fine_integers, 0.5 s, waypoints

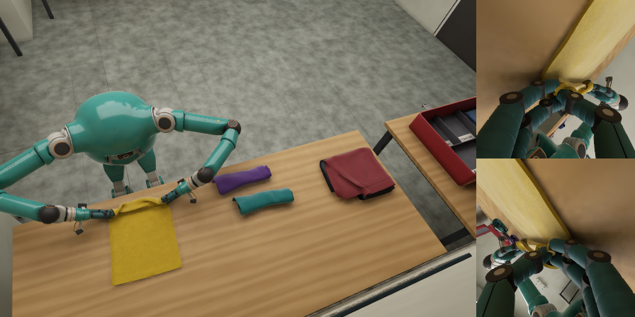R 430 -117 828, 5 82 -57, -55 -45 -70, 0, tips 0 -13 144, 12 0 145, -12 -1 147. L 444 130 830, -4 -82 -57, 49 -52 70, 0, tips 0 9 144, 12 -4 147, -12 7 143. Base. Camera 1097 113 2130, -48 27 -83, 37 92 8
42987,-11680,82770,-20886,6607,2849,0,0,-1251,14433,1152,37,14485,-1152,-71,14651,44366,12967,82959,21327,5371,-3395,0,0,875,14421,1151,-363,14708,-1152,732,14303,0,0,0

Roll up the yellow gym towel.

44321,-11728,82706,-20098,9288,4263,0,0,-218,14009,1151,-710,14151,-1152,-1051,14100,45759,12972,82923,20685,8111,-4835,0,0,-81,13929,1151,868,14091,-1151,985,14118,-12,0,-1
